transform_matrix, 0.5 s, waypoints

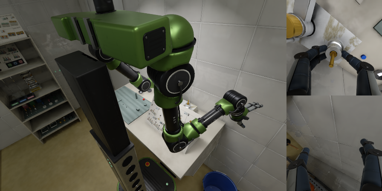R 539 -436 294, 78 -37 -50, 51 -9 86, 126, tips 0 -75 146, 12 74 147, -12 74 147. L 599 199 106, 4 -8 -100, -50 86 -9, 33, tips 0 25 145, 12 -26 147, -12 -25 146. Base. Camera -224 -472 939, 48 63 -61, 73 -67 -12
right matrix: 0.361 0.510 0.781 0.539 0.925 -0.088 -0.370 -0.436 -0.119 0.856 -0.504 0.294; gripper: 0.126; thumb: 0.000 -0.075 0.146; index: 0.012 0.074 0.147; middle: -0.012 0.074 0.147
left matrix: -0.867 -0.496 0.044 0.599 -0.498 0.864 -0.076 0.199 0.000 -0.088 -0.996 0.106; gripper: 0.033; thumb: 0.000 0.025 0.145; index: 0.012 -0.026 0.147; middle: -0.012 -0.025 0.146
base: 0.000 0.000 0.000

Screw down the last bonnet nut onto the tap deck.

right matrix: 0.361 0.510 0.781 0.539 0.925 -0.088 -0.369 -0.436 -0.119 0.856 -0.504 0.294
left matrix: -0.873 0.486 -0.038 0.601 0.487 0.870 -0.077 0.199 -0.004 -0.086 -0.996 0.106; gripper: 0.018; thumb: 0.000 0.009 0.140; index: 0.012 -0.013 0.143; middle: -0.012 -0.013 0.143
